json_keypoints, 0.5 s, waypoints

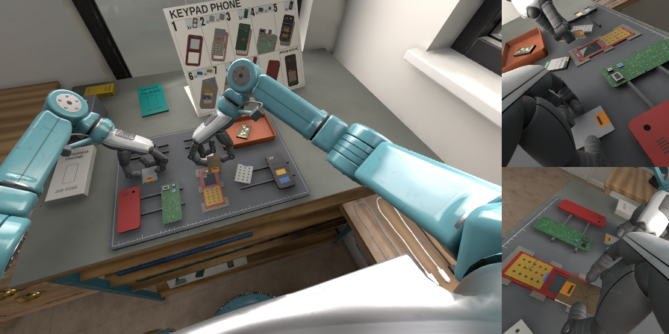R 477 -20 41, -34 2 -94, 7 100 0, 19, tips 17 23 107, 17 70 108, 6 45 63. L 515 153 7, -35 -1 -94, -2 100 0, 19, tips 17 -23 106, 17 -70 107, 6 -44 74. Base. Camera 143 -20 479, 56 -16 -81, -28 -96 0
{"right": {"points": [517.9, -22.3, 153.9, 475.3, -39.0, 41.3, 478.1, -0.3, 41.2], "thumb": [17.1, 23.3, 106.7], "index": [17.0, 69.5, 107.9], "middle": [6.2, 44.7, 62.7]}, "left": {"points": [556.6, 154.0, 119.4, 514.3, 172.1, 6.8, 515.0, 133.5, 7.0], "thumb": [16.9, -22.9, 106.4], "index": [17.0, -69.5, 107.5], "middle": [6.2, -43.6, 73.9]}, "base": [0.0, 0.0, 0.000]}

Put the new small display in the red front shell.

{"right": {"points": [600.2, -115.5, 156.4, 557.4, -109.6, 43.8, 566.4, -88.1, 43.9], "thumb": [16.9, 28.0, 105.2], "index": [18.0, 63.1, 105.6], "middle": [6.2, 44.7, 62.6]}, "left": {"points": [556.7, 153.8, 119.1, 514.5, 164.3, 6.7, 515.0, 140.8, 6.8], "thumb": [17.0, -28.1, 105.1], "index": [18.1, -63.1, 105.8], "middle": [6.2, -43.6, 68.7]}}
